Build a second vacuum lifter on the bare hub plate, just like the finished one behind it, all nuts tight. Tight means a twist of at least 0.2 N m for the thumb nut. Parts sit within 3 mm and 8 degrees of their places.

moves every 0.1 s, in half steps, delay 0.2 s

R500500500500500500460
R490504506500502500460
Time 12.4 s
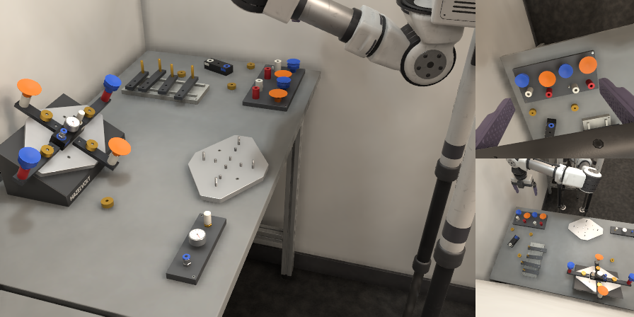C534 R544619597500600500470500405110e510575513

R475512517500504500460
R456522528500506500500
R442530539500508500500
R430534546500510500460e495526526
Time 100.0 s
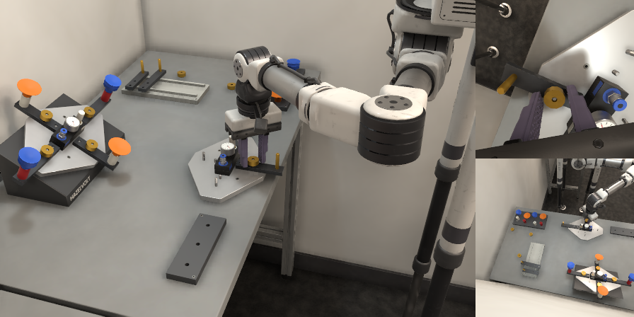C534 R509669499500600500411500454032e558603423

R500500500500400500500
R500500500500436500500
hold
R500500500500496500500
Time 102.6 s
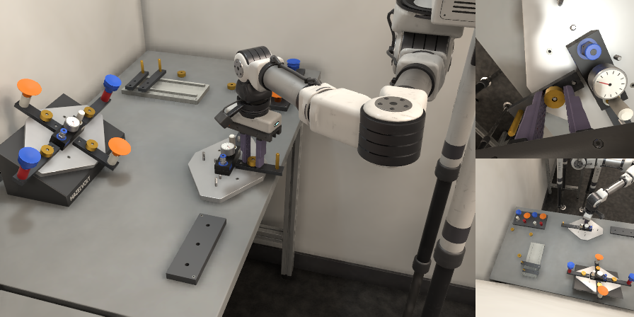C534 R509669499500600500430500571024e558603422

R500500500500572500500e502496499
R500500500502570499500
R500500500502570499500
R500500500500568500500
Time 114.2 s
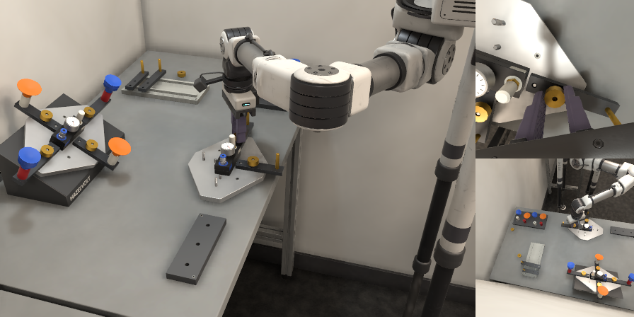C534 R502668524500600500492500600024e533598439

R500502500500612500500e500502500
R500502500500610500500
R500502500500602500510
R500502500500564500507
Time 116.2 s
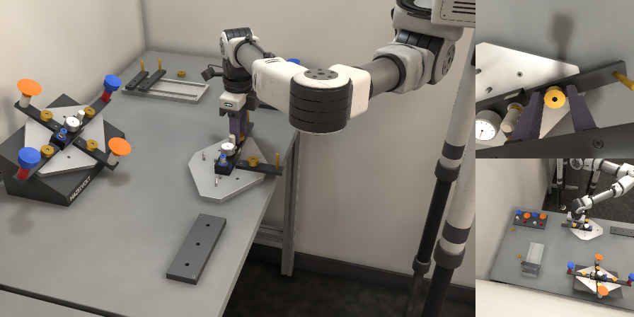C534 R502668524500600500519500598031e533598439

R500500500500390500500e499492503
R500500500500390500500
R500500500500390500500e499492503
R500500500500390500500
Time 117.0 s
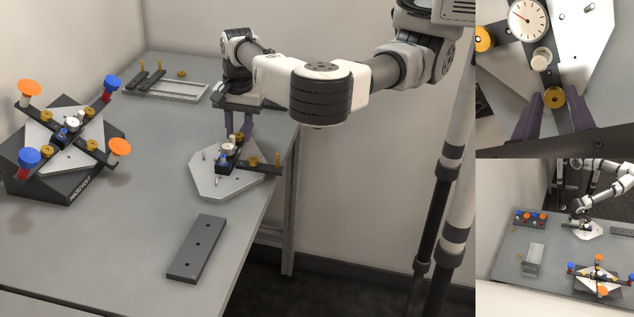C534 R502668524500600500402500522031e534596439

R500500500499390498500e500490500
R500500500500390500500
R500500500500390500500e501488502
R500500500500390500500
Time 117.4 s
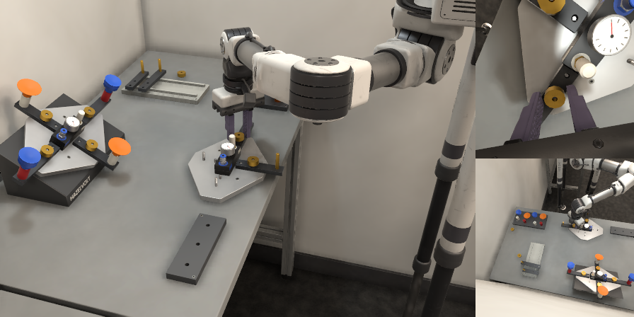C534 R502668524500600500424500435031e533594440

R499500498500390500500e501488502
R500500500500390500500
R500500500500390500500e501488502
R500500500500390500500
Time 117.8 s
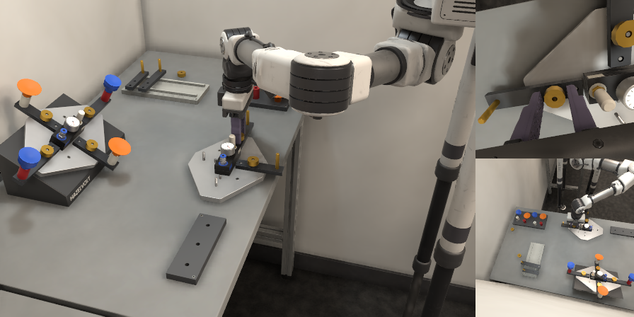C534 R502668524500600500486500401031e533592440

R500498500500390500500e501486502
R500500500500390500500
R500500500500390500500e500486504
R500500500500390500500
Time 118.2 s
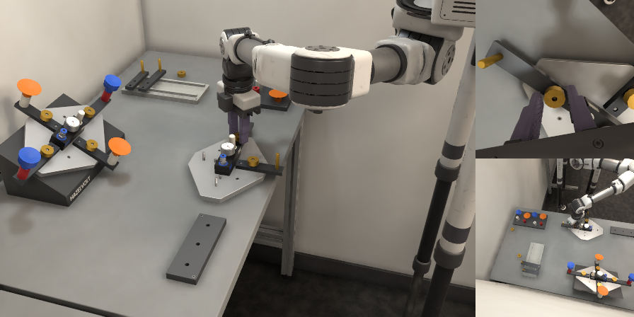C534 R502668524500600500563500422031e533589441

R500500500500396500500e503486501
R500500500500436500500
R500500500500478500500
hold
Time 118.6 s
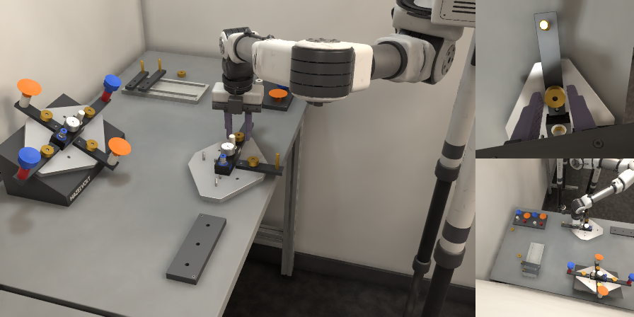C534 R502668524500600500600500491031e534587442

R500500500500500500468
hold
hold
hold
hold
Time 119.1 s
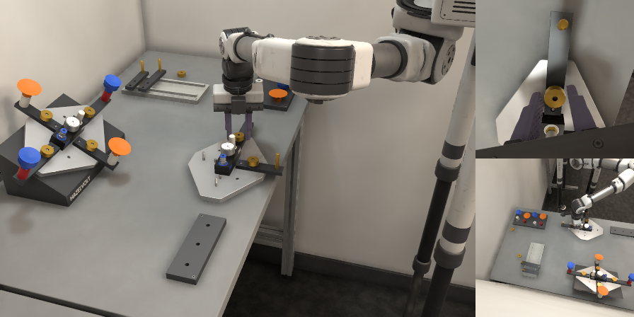C534 R502668524500600500600500501031e534586442

hold
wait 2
R500500500500546500500
R500500500500592500500e500510496
R500500500502608499500
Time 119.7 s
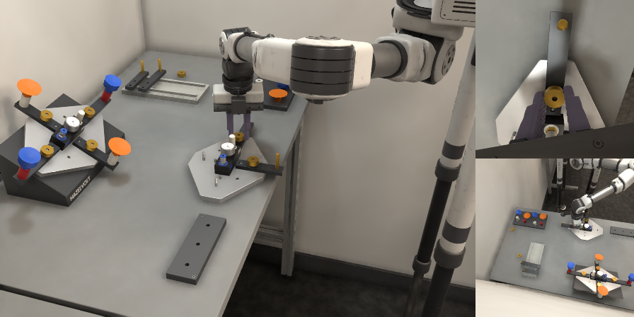C534 R502668524500600499599500488024e534587441

R500500500502608499500e501512495
R500500500500610500500
R500500500501610502500e501510497
R500500500500610500500
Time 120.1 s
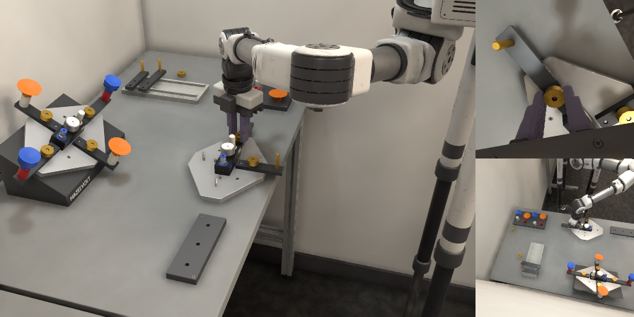C534 R502668524500600500568500427024e534589441

R500500500500610500500e499510498
R500500500500610500500
R500500500500610500500e501508497
R500500500500610500500
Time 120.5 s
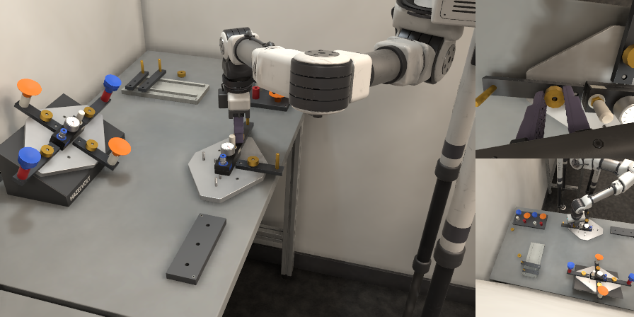C534 R502668524500600500492500400023e533592440

R500500500500610500500e501506497
R500500500502610499500
R500500500500612500500e501508495
R500500500500610500500
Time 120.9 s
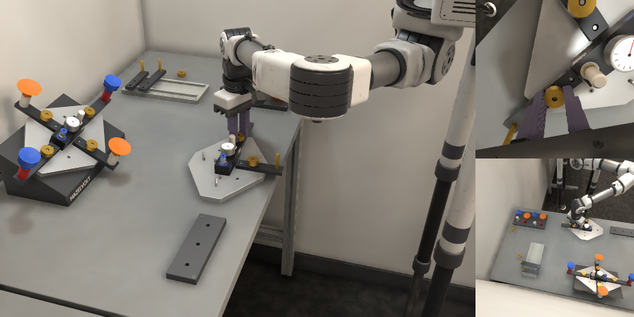C534 R502668524500600500422500438023e533594440

R500500500502610499500e500506500
R500500500502610499500
R500500500500610500500e501506497
R500500500500610500500
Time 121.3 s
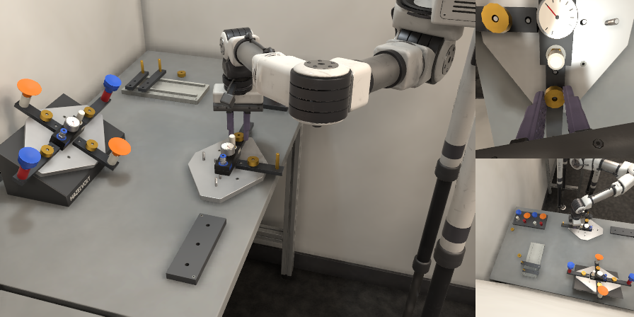C534 R502668524500600500403500525023e533596439

R500500500500610500500e501506497
R500500500500610500500
R500500500500610500500e501506497
R500500500502610499500
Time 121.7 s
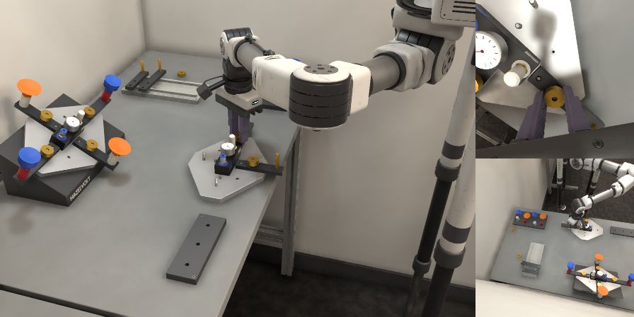C534 R502668524500600500444500583023e533597439

R500500500500610500500e500502500
R500500500500612500500
R500500500502612499500e502504496
R500500500502610499500
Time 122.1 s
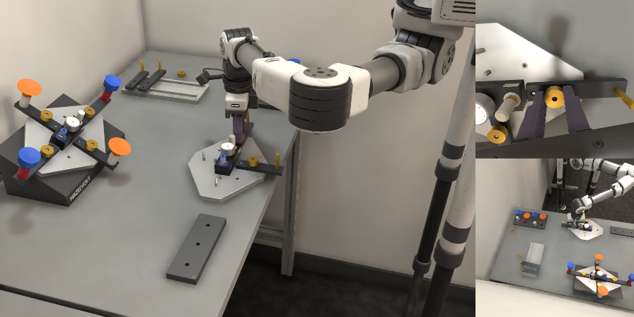C534 R502668524500600500523500597023e533599439

R500500500500602500510e501502497
R500500500500564500509
R500500500500524500500
hold
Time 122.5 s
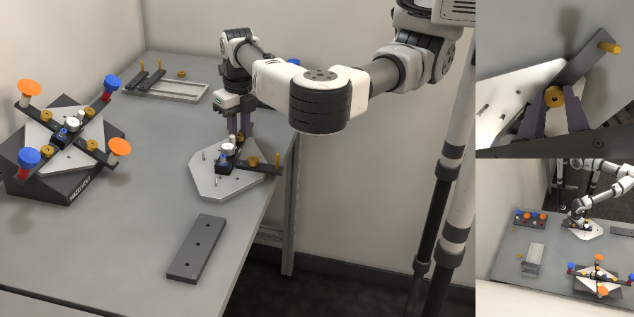C534 R502669524500600500585500553024e533599439

hold
hold
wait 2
R500500500500454500500
R500500500500408500500e500498500
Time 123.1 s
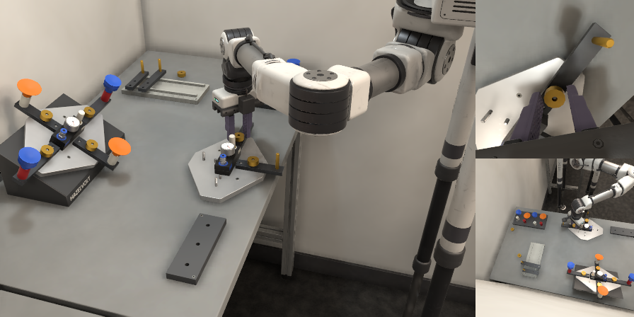C534 R502668524500600500586500551032e533600439

R500500500500390500500e499492503
R500500500500390500500
R500500500500390500500e502492499
R500500500500390500500
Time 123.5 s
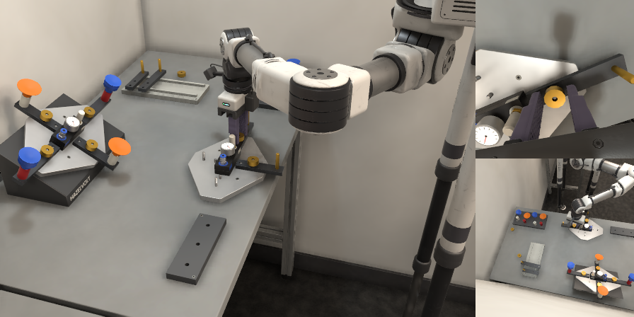C534 R502669524500600500538500592032e533599439

R500500500500390500500e499492503
R500500500500390500500
R500500500500390500500e499492503
R500500500500390500500
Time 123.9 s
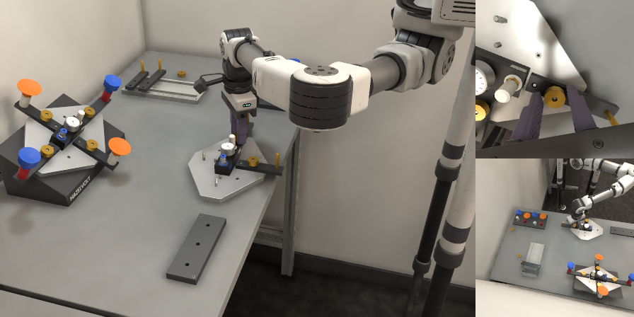C534 R502669524500600500449500586032e533598439

R500500500500390500500e499492503
R500500500500390500500
R500500500500390500500e499492503
R500500500500390500500
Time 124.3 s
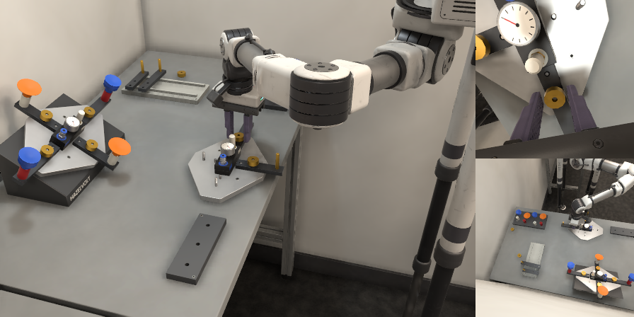C534 R502669524500600500405500531032e534596439

R500500500499390498500e500490500
R500500500499390498500
R500500500500390500500e501488502
R500500500500390500500
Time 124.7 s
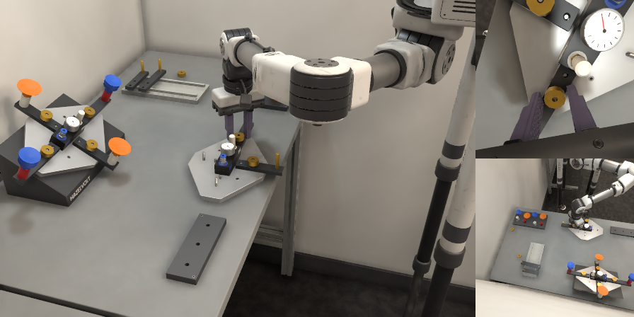C534 R502669524500600500412500452032e533595439

R500500500500390500500e501488502
R500500500500390500500
R500500500500390500500
R500500500500390500500e499488505
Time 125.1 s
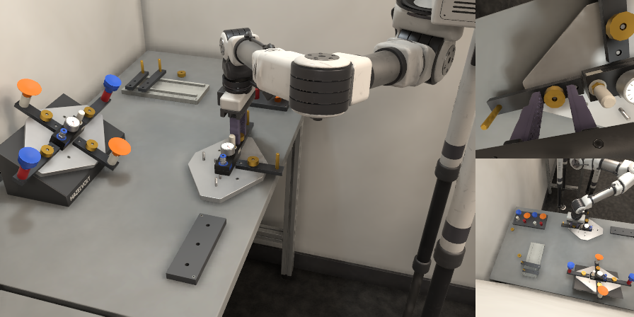C534 R502669524500600500486500401032e533592440

R500500500500390500500
R500498500500390500500e501486502
R500500500500390500500
R500500500500390500500e500486504
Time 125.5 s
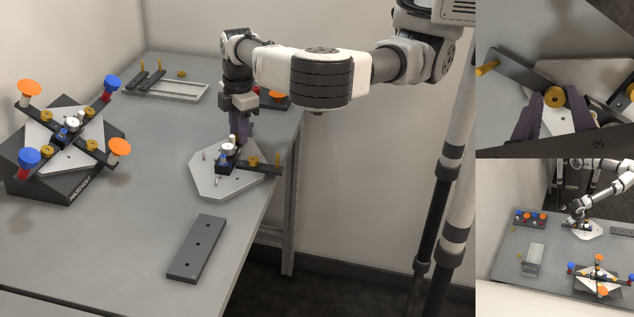C534 R502669524500600500563500422032e533590441

R500500500500390500500
R500500500500398500500e500488504
R500500500500436500500
R500500500500476500500
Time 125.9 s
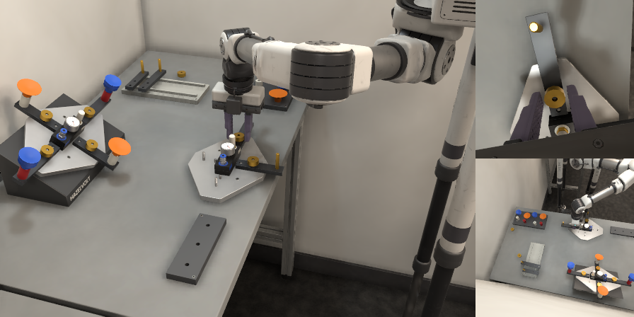C534 R502669524500600500600500491032e534587441

hold
R500500500500502500468
hold
hold
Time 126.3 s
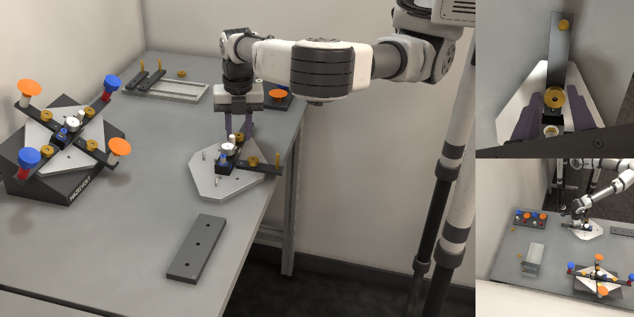C534 R502669524500600500600500502032e534587441

hold
hold
hold
hold
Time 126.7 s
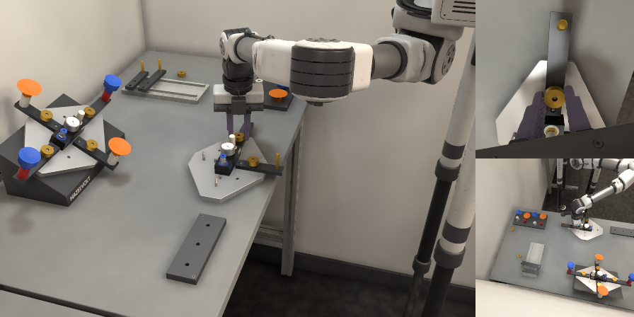C534 R502669524500600500600500501024e534587441

hold
R500500500500544500500
R500500500500590500500e499510498
R500500500502608499500
R500500500502610499500e501510497
R500500500500610500500
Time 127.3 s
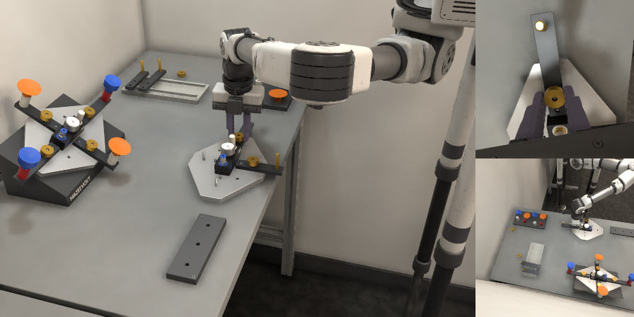C534 R502669524500600500595500469024e533588441

R500500500500610500500e499510498
R500500500500610500500
R500500500500610500500e499510498
R500500500500610500500
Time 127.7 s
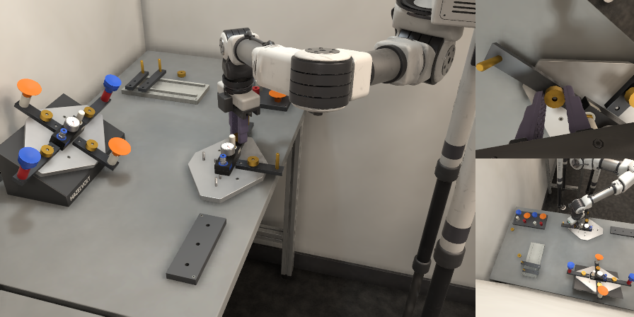C534 R502669524500600500533500406024e533592440

R500500500500612500500e499510498
R500500500500610500500e501504497
R500500500500610500500
R500500500502610499500e503508494
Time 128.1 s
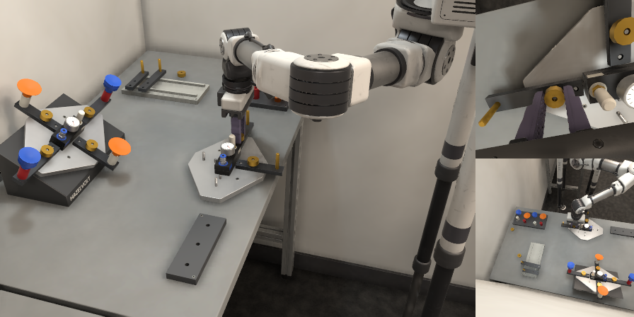C534 R502669524500600500453500412024e533593440

R500500500502610499500
R500500500500610500500e501508495
R500500500500610500500
R500500500500610500500e501506497
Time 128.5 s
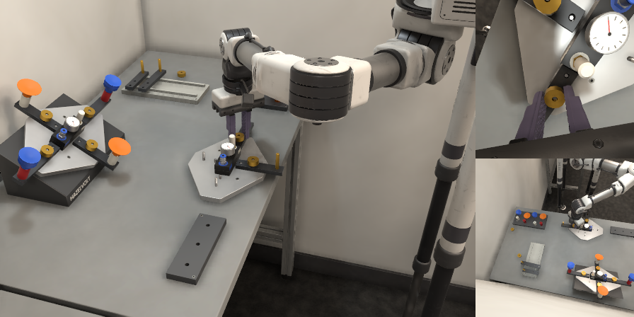C534 R502669524500600500403500474024e533595439

R500500500500610500500
R500500500502610499500e502502496
R500500500502610499500
R500500500500610500500e501504497
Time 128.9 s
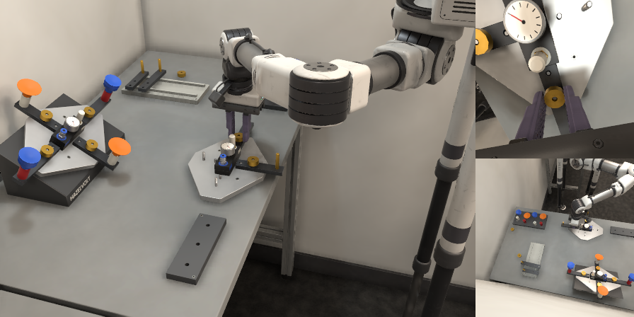C534 R502669524500600500415500553024e533597439

R500500500501612502500
R500500500501612502500e502506496
R500500500500610500500
R500500500500610500500e501502497
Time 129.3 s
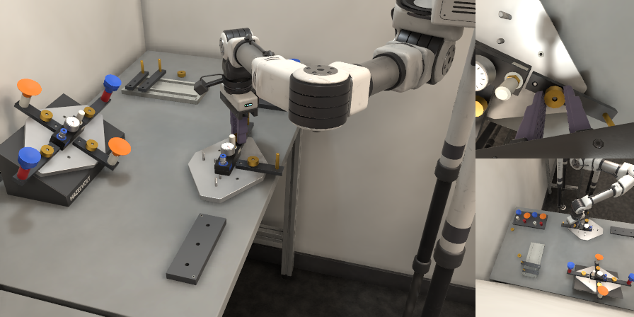C534 R502669524500600500472500596024e533598439

R500500500500610500500
R500500500500610500500e500502500
R500500500502602499510
R500500500500564500508
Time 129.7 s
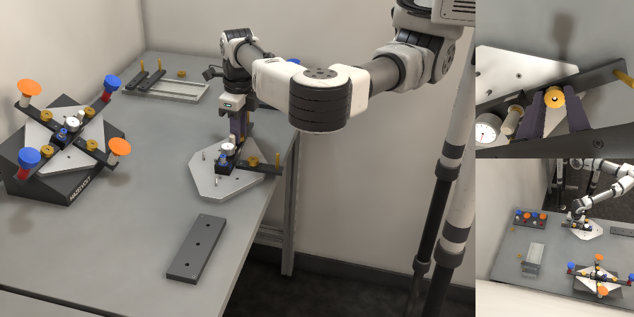C534 R502669524500600500551500586024e533599439

R500500500500524500500
hold
hold
hold
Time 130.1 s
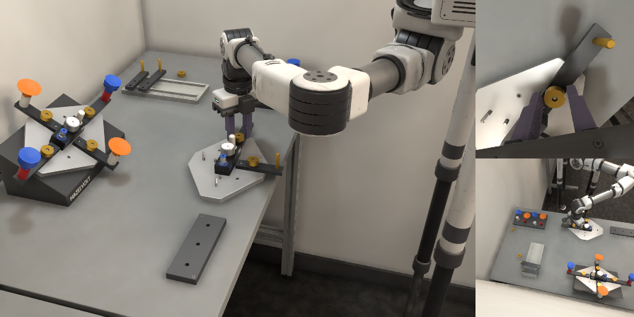C534 R502669524500600500586500551032e533600439

R500500500500454500500e500496500
R500500500500408500500
R500500500500390500500e502490499
R500500500500390500500
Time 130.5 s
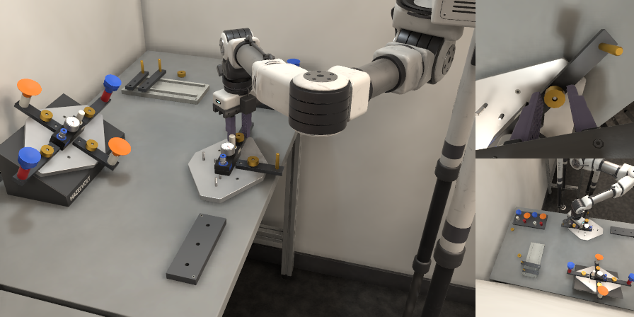C534 R502669524500600500565500576032e533600439

R500500500500390500500
R500500500500390500500e499492503
R500500500500390500500
R500500500499390498500
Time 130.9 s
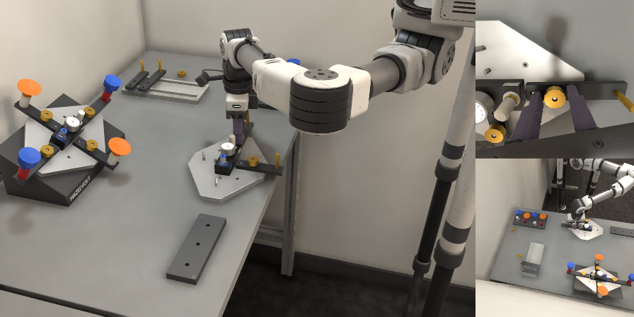C534 R502669524500600500498500600032e534599439

R500500500499390498500e498492504
R500500500500390500500
R500500500500390500500e501490502
R500500500500390500500
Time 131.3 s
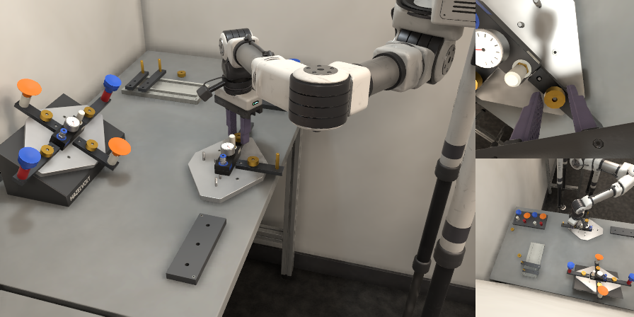C534 R502669524500600500426500567032e533598439

R500500500498390501500
R500498500500390500500e499490505
R500500500500390500500
R499500498500390500500
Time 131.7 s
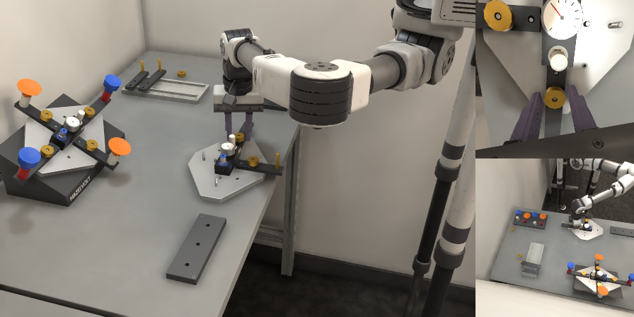C534 R502669524500600500402500481032e533595439

R500500500500390500500e499492503
R500500500499390498500
R500500500499390498500e500488500
R500500500500390500500
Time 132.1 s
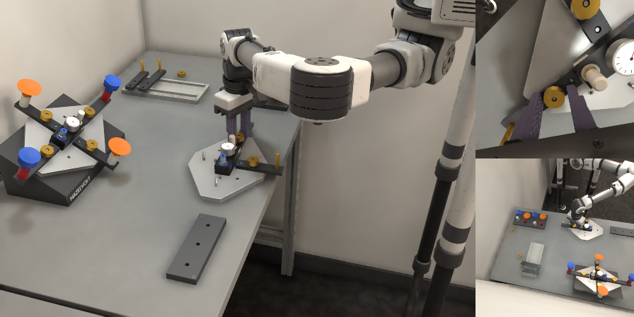C534 R502669524500600500439500421032e534594439

R500500500500390500500e501488502
R500500500500390500500
R500500500500390500500e501488502
R500500500500390500500
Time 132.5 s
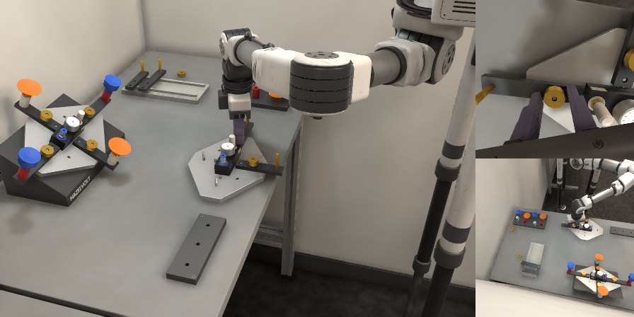C534 R502669524500600500517500401032e533592440

R500500500500390500500e501490502
R500500500500390500500
R500500500500390500500e500486504
R500500500500398500500
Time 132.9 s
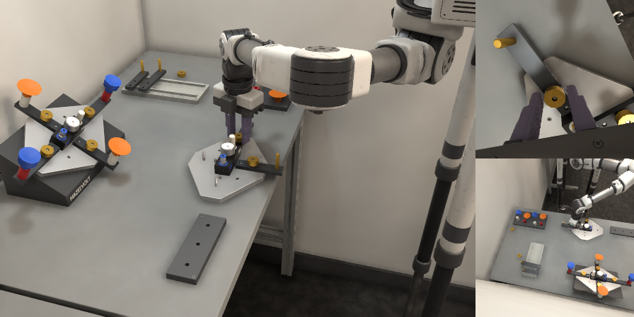C534 R502669524500600500584500445032e533590441

R500500500500436500500
R500500500500476500500
hold
R500500500500500500468
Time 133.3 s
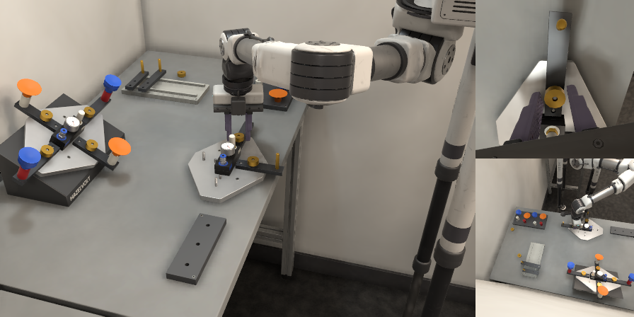C534 R502669524500600500600500502032e534588441

hold
hold
hold
hold
hold
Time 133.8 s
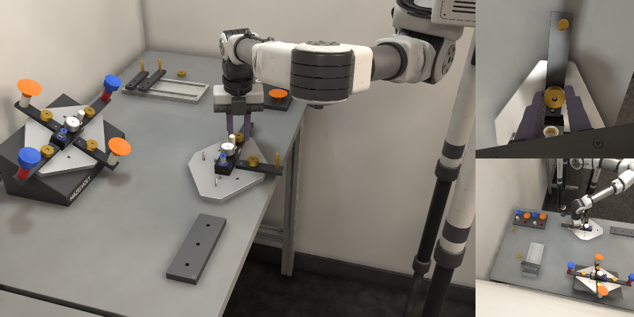C534 R502669524500600500600500502024e534588441

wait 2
R500500500500546500500e500500500
R500500500500592500500
R500500500500610500500e500514496
R500500500500610500500e499510498
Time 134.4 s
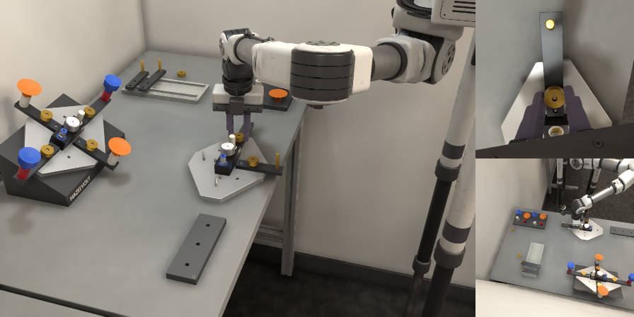C534 R502669524500600500595500469024e533589441

R500500500500610500500
R500500500500610500500e499510498
R500500500502610499500
R500500500502610499500e501508497
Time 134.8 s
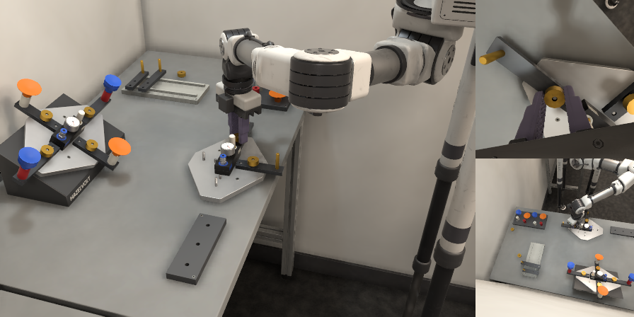C534 R502669524500600499551500414024e533591441

R500500500500610500500
R500500500501610502500e502506496
R500500500501610502500
R500500500500610500500
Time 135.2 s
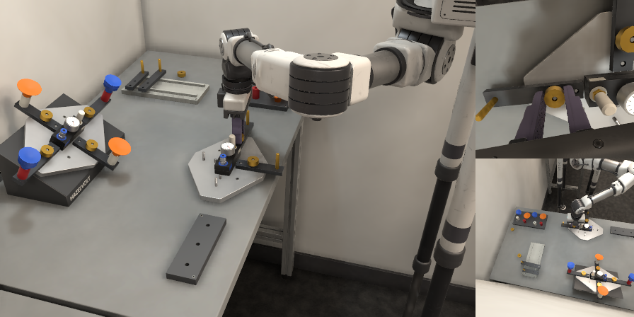C534 R502669524500600500472500404024e533593440

R500500500500610500500e501508497
R500500500500610500500
R500500500500610500500e501504497
R499500498500610500500
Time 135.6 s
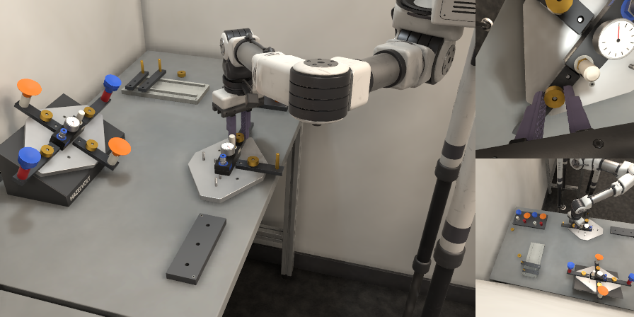C534 R502669524500600500411500455024e533595440

R499500498500610500500e500506500
R499500498500610500500
R500500500500610500500e500504500
R500500500500610500500
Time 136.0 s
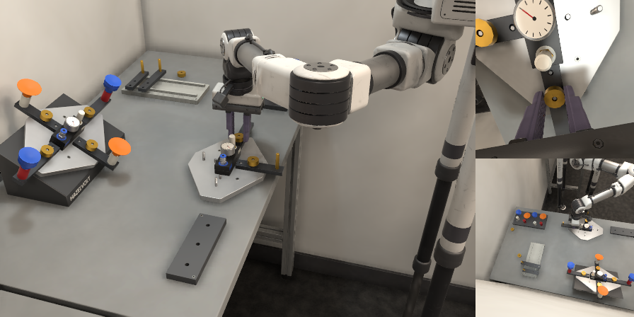C534 R502669524500600500406500535024e533597439

R499500498500612500500e500504500
R499500498500610500500
R499500498500610500500e500506500
R500500500500610500500
